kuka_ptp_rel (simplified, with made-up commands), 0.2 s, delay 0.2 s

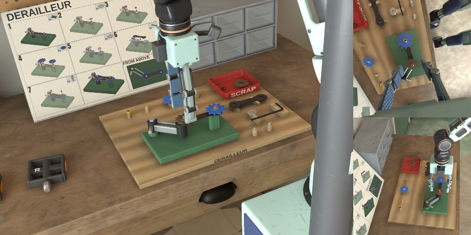R joints -16 18 0 114 0 49 106, 439 117 996, 0 0 -100, -100 0 0, 61. Torso joints 374. Base. Camera -425 452 1555, 79 -29 -53, -40 -91 -9

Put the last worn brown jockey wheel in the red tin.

PTP_REL {A1 -0.02, A2 0.53, A3 -0.03, A4 0.43, A5 0.01, A6 -0.97, A7 -0.01}
